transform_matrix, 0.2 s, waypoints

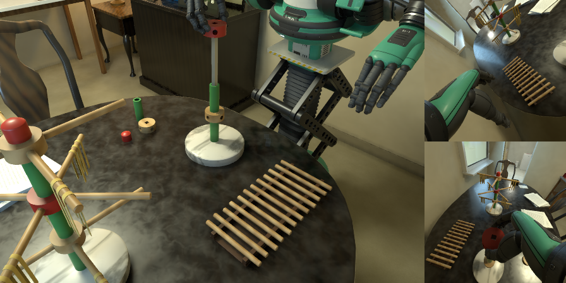R 527 75 391, -1 50 -87, 100 6 2, 51, tips 15 12 124, 24 77 126, 6 79 126, -10 43 56, -22 42 51. L 411 444 313, 0 0 -100, -100 0 0, 96, tips 15 12 123, 21 -106 124, 4 -106 125, -13 -107 122, -28 -104 102. Base. Camera 1019 674 627, -50 -61 -61, -78 63 0
right matrix: -0.064 0.998 -0.008 0.527 0.864 0.059 0.499 0.075 0.499 0.025 -0.866 0.391; gripper: 0.051; thumb: 0.015 0.012 0.124; index: 0.024 0.077 0.126; middle: 0.006 0.079 0.126; ring: -0.010 0.043 0.056; little: -0.022 0.042 0.051
left matrix: 0.001 -1.000 0.000 0.411 -1.000 -0.001 -0.001 0.444 0.001 0.000 -1.000 0.313; gripper: 0.096; thumb: 0.015 0.012 0.123; index: 0.021 -0.106 0.124; middle: 0.004 -0.106 0.125; ring: -0.013 -0.107 0.122; little: -0.028 -0.104 0.102
base: 0.000 0.000 0.000

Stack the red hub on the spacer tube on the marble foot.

right matrix: -0.063 0.998 -0.007 0.527 0.863 0.058 0.501 0.074 0.500 0.026 -0.865 0.376; gripper: 0.036; thumb: 0.015 0.031 0.122; index: 0.023 0.068 0.125; middle: 0.006 0.068 0.123; ring: -0.010 0.042 0.056; little: -0.022 0.042 0.050
